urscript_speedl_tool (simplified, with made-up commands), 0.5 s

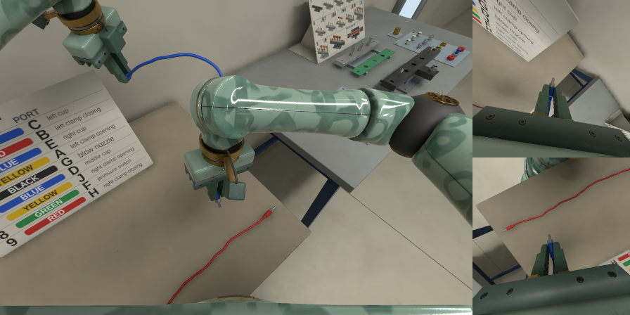R -39 401 212, -12 99 -8, -87 -14 -47, 11. L -258 288 455, 5 97 23, 30 -24 92, 11. Base. Head 0 53. Camera 581, 0 80 60, 100 0 0

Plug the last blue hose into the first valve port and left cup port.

right: speedl(in_tool([0.000, 0.000, 0.000, 0.00, 0.00, 0.00]), a=5)
right: rq_move(255)
left: speedl(in_tool([0.001, 0.001, 0.001, 0.00, 0.00, 0.00]), a=5)
left: rq_move(255)
set_base([-0.021, 0.019, 0.004])
set_head([0.00, 0.00])
